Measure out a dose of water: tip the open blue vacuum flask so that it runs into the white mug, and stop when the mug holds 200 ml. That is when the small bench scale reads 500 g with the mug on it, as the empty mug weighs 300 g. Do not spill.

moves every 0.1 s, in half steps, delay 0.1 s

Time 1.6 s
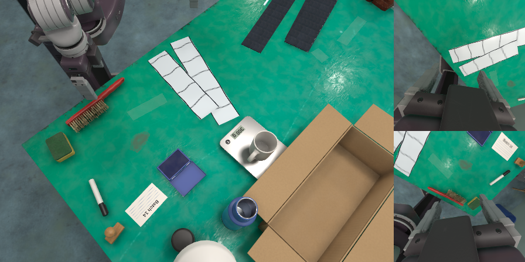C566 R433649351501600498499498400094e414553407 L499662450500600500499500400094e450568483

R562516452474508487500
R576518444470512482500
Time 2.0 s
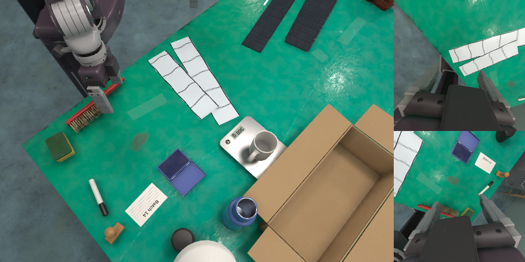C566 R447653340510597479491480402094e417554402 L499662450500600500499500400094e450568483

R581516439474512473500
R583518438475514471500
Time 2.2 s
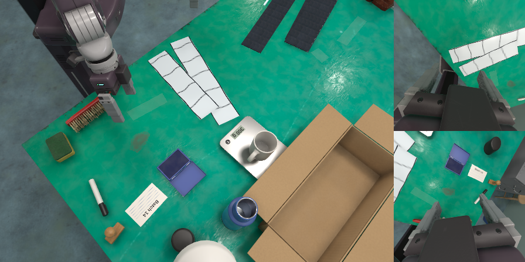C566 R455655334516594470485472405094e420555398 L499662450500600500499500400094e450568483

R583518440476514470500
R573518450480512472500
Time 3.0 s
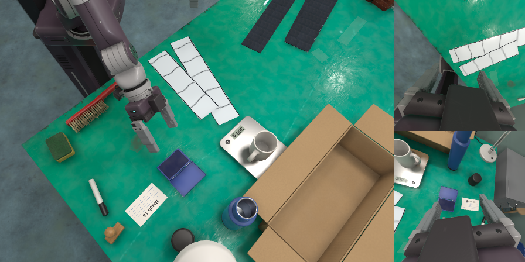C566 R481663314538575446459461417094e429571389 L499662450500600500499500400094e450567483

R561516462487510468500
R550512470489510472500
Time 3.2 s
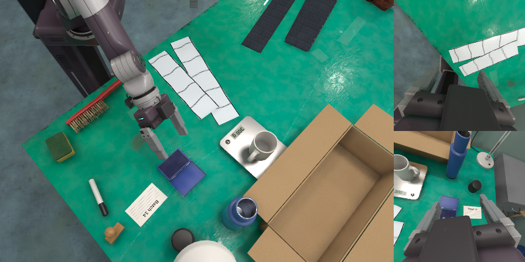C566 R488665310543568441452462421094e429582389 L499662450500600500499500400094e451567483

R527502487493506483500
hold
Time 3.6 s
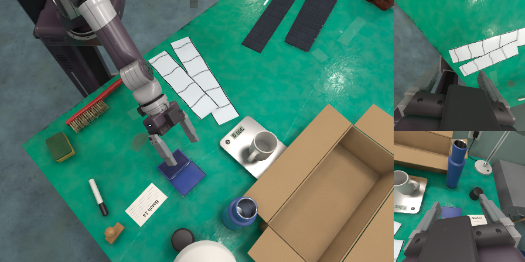C566 R493666307547562437445464424094e429594391 L499662450500600500499500400094e451567483

hold
hold
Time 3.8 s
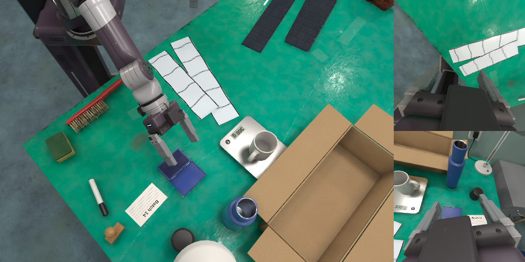C566 R493666307548561437445464424094e429595391 L499662450500600500499500400094e451567483

hold
hold
R496494505
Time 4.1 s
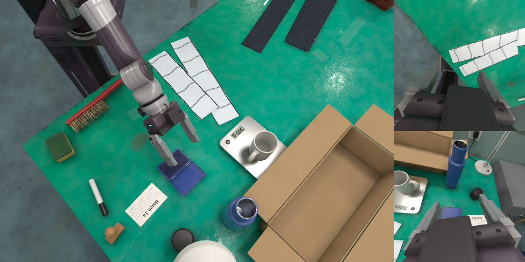C566 R493666307548561437446464424094e429595391 L499662450500600500499500400094e451568483

hold
hold
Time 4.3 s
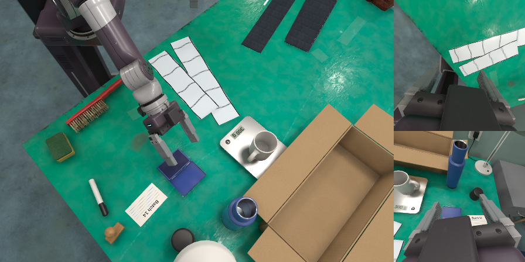C566 R493666307548561437446464424094e429595391 L499662450500600500499500400094e451567483

hold
hold
R497498499
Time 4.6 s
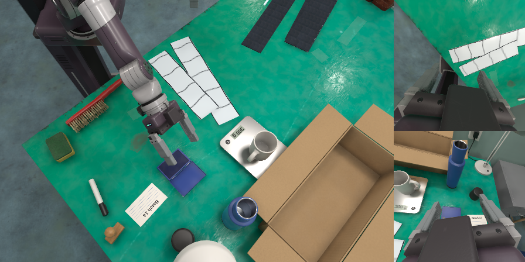C566 R493666307548561437446464424094e429595391 L499662450500600500499500400094e451568483

R497498495497504499500
R498498485496508497500
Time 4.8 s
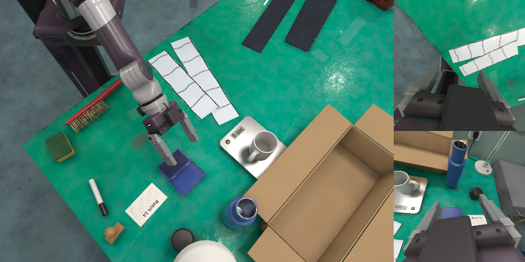C566 R493666306547561437445464424094e429595391 L499662450500600500499500400094e451568483

R502498474494510494500
R504500466492512493500e521498472 Le501500502
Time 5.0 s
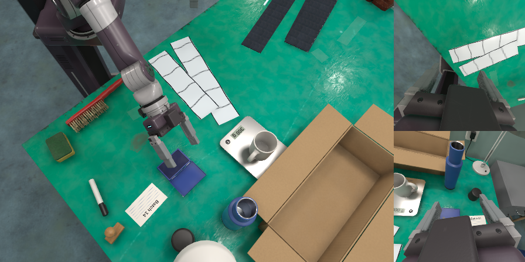C566 R493666304546560434442464427094e430594390 L499662450500600500499500400094e451567483

R506500460491516491500e532488462 Le501500502
R511500457489516488500e538492456 Le501500502
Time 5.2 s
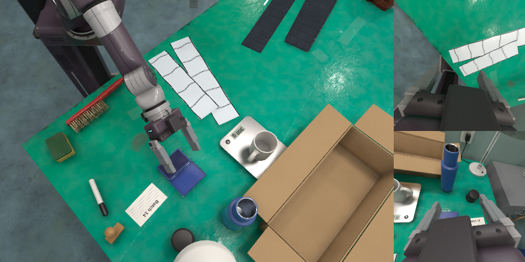C566 R494666300544556430438463431094e432595387 L499662450500600500499500400094e451568483

R516504455487516484500e540502453 Le501500502
R523506455485512481500e543508449 Le501500502
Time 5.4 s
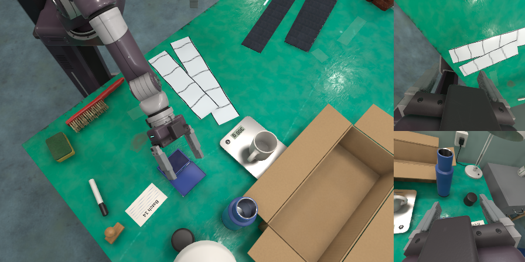C566 R495667295542552426432464436094e436593382 L499662450500600500499500400094e451567483

R528508459485510476500e544514448 Le498500501
R533512468487506473500e544522448 Le502502499
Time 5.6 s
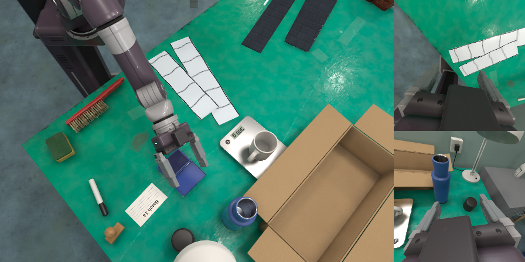C566 R498668290542545421427466441094e441594377 L499662450500600500499500400094e450567483

R538516477488502470500e544528451 Le501502497
R538518486487498468500e543536453 Le501502497
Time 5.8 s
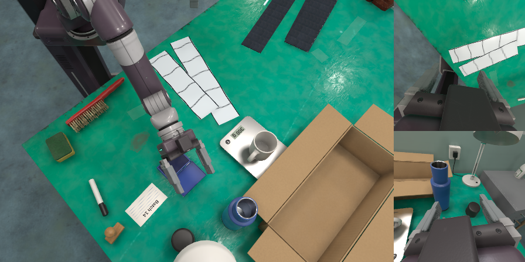C566 R502670286545537419423471444094e446596371 L499662450500600500499500400094e450567483

R539522497490494469500e539540458 Le503502501
R538524507493492467500e534542463 Le501502497
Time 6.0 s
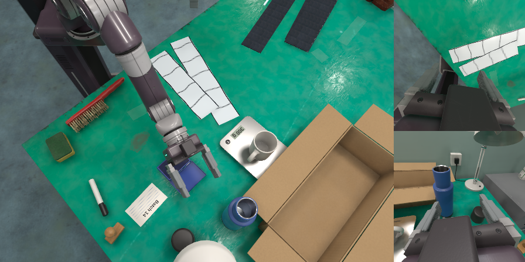C566 R506673285549528418420477444094e450600366 L499662450500600500499500400094e450568483

R535524513497490470500e531542469 Le501502497
R529522516498490471500e524540473 Le501502497
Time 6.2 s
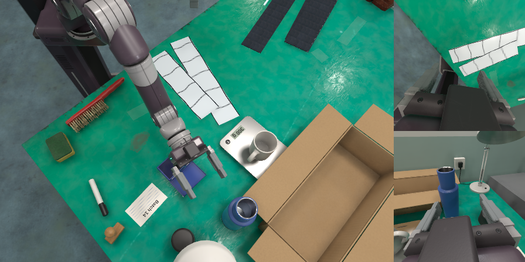C566 R511675285554521419420486442094e454604363 L499662450500600500499500400094e450568483

R521518518498490476500e519536480 Le501502497
R514514517498490480500e513532486
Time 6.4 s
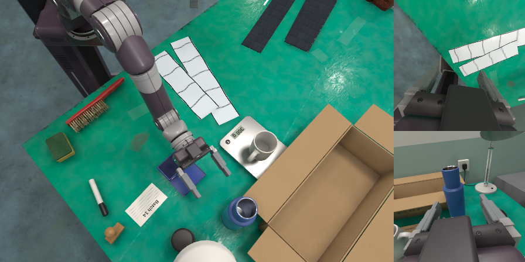C566 R514678287559516421421493440094e457608360 L499662450500600500499500400094e450568483

R510510515499494487500e509522488 Le504500498
R505504509501496493500
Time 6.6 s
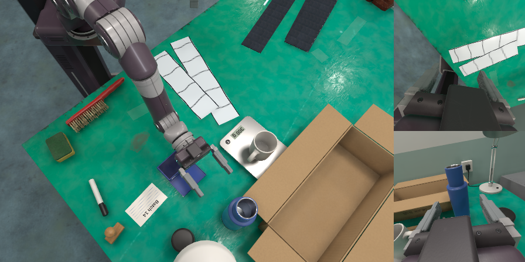C566 R515680288562512422422498437094e458611358 L499662450500600500499500400094e450567483

hold
hold
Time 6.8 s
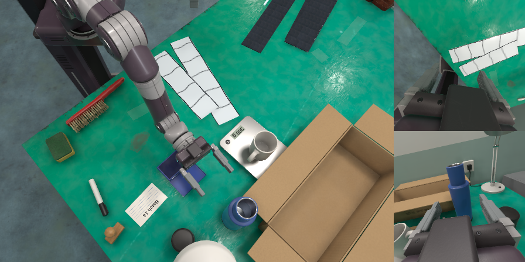C566 R516680289563511423423500436094e459612358 L499662450500600500499500400094e450567483

R500498500
R509500488
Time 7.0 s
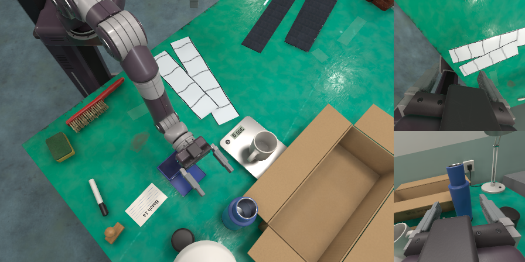C566 R516680289563511423423500436094e459612358 L499662450500600500499500400094e450567483

R522502474499500498500
R536506457
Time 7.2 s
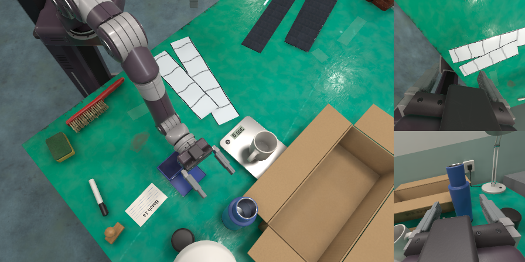C566 R518681287563511423423500436094e459613357 L499662450500600500499500400094e450567483

R546508447
R544506448
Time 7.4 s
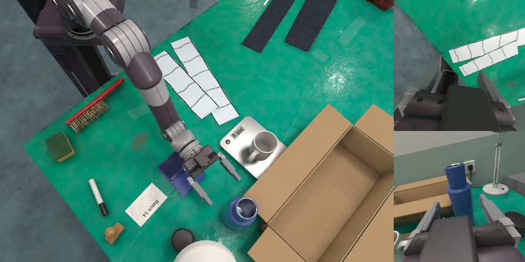C566 R522682281563510423423500436094e460617356 L499662450500600500499500400094e450567483

R540504453
R536502457
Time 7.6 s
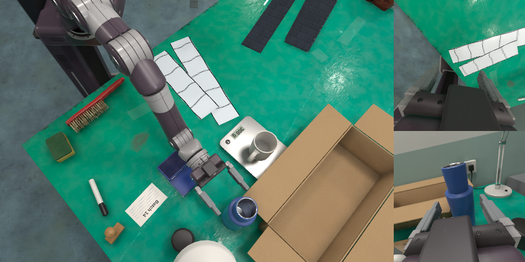C566 R527683275563510423423500436094e461623355 L499662450500600500499500400094e450567483

R532500462
R526498469
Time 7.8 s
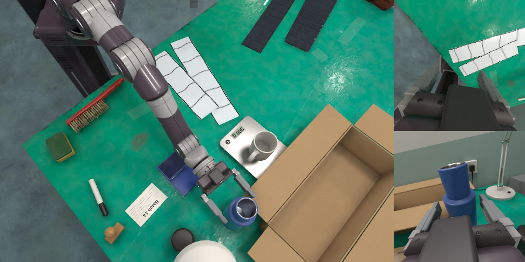C566 R532684271563510423423500436094e462629354 L499662450500600500499500400094e450567483

R522498474
R515496482
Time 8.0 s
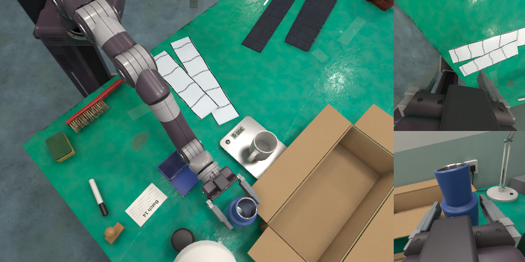C566 R535684267563510423423500436094e462635354 L499662450500600500499500400094e450567483

R509496491
R503496496
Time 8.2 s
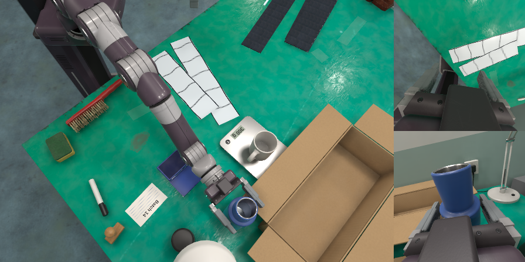C566 R536684265563510423423500436094e462639354 L499662450500600500499500400094e450567483

R500496500
hold
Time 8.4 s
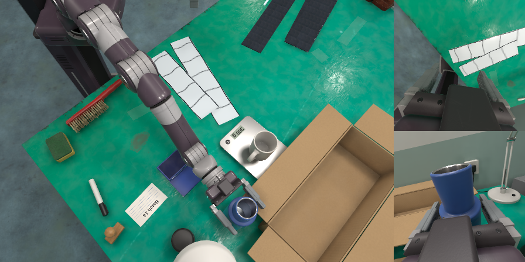C566 R537684264563510423423500436094e462641354 L499662450500600500499500400094e450567483

R497496504500500500460
R497498504500500500460
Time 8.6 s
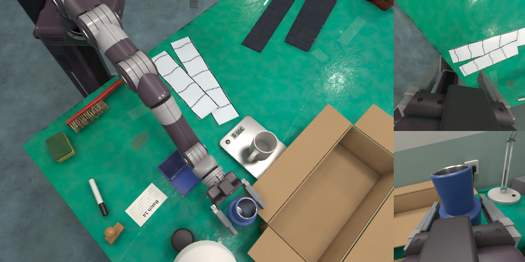C566 R537684264563510423423500436094e462641354 L499662450500600500499500400094e450567483

R496496502500500500460
R497498504500500500490
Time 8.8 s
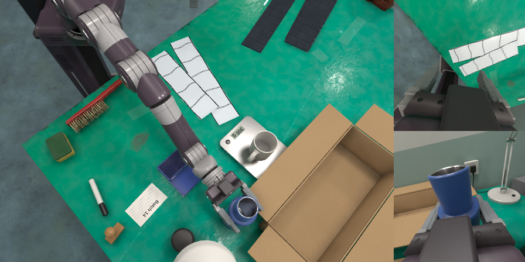C566 R537684264563510423423500436077e462641354 L499662450500600500499500400094e450567483

R499498503500500500490
R499498503500500500490
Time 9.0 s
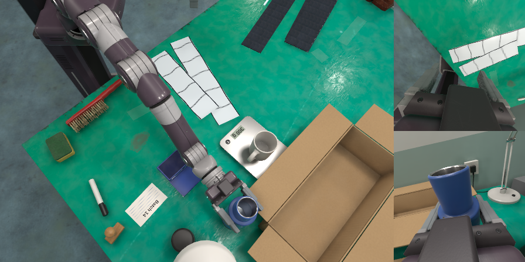C566 R537684264563510423423500436077e462640354 L499662450500600500499500400094e450567483

hold
hold
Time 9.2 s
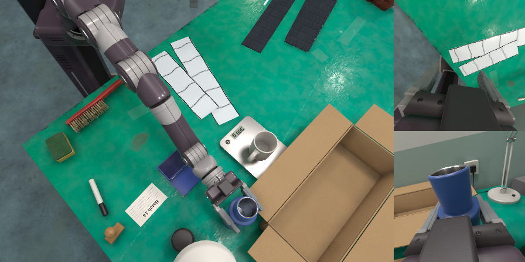C566 R537684264563510423423500436077e462641354 L499662450500600500499500400094e450567483

hold
hold
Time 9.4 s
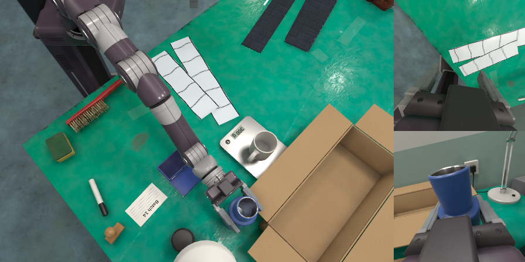C566 R537684264563510423423500436077e462641354 L499662450500600500499500400094e450567483

R490488508
R480476513
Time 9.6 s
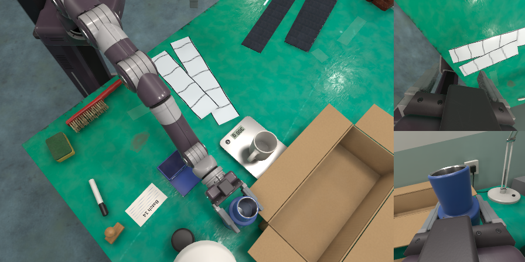C566 R536684265563510423423500436077e462641354 L499662450500600500499500400094e450567483

R468460516
R457444517
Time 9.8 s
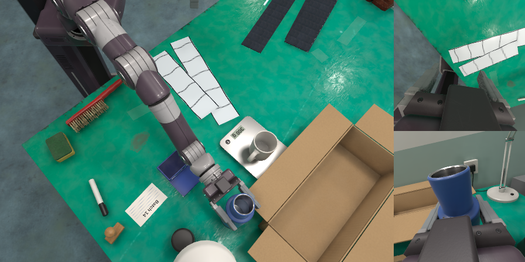C566 R534683266563512424423500436077e462636354 L499662449500600500499500400094e450567483

R451440518496500497500
R451448518
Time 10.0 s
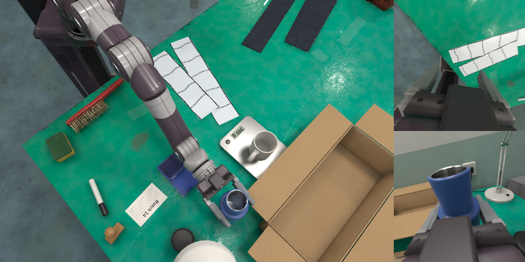C566 R529678268563512424423500436077e461626353 L499662449500600500499500400094e450567483

R460458515
R474468510
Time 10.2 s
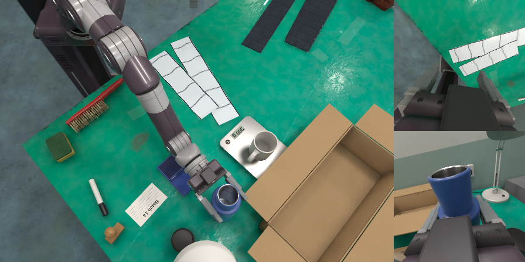C566 R524675270563511424423500436077e458619353 L499662450500600500499500400094e450567483

R487476505
hold
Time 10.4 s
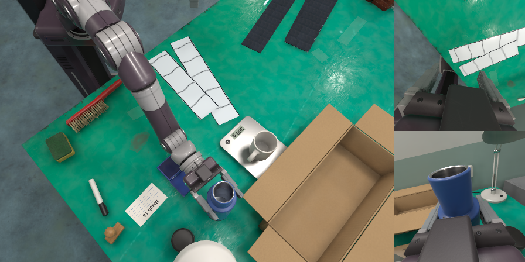C566 R522673271563511424423500436077e457615353 L499662450500600500499500400094e450567483

hold
hold
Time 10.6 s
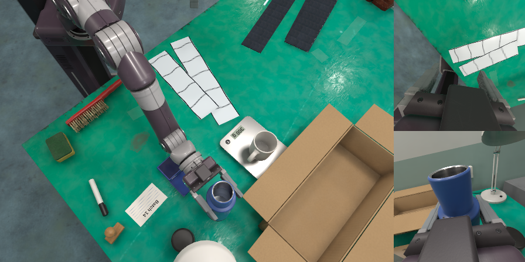C566 R522673271563511423423500436077e457615353 L499662450500600500499500400094e450567483

R496488502
hold
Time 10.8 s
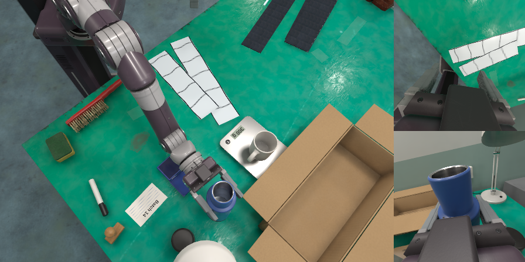C566 R522673271563510423423500436077e457615353 L499662450500600500499500400094e450567483

R496488502
R496486502
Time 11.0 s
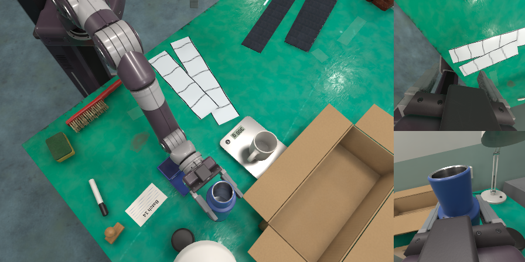C566 R522672271563510423423500436077e457615353 L499662450500600500499500400094e450567483

hold
hold
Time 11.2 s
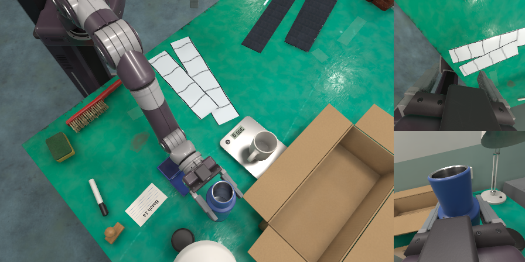C566 R521672271563510423423500436077e457614353 L499662450500600500499500400094e450567483

hold
R501490511496500505500
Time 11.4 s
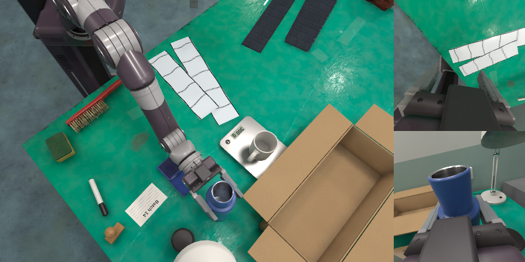C566 R521672271563510423423500436077e456614353 L499662450500600500499500400094e450567483

R506490519490502510500
R515492531485502518500
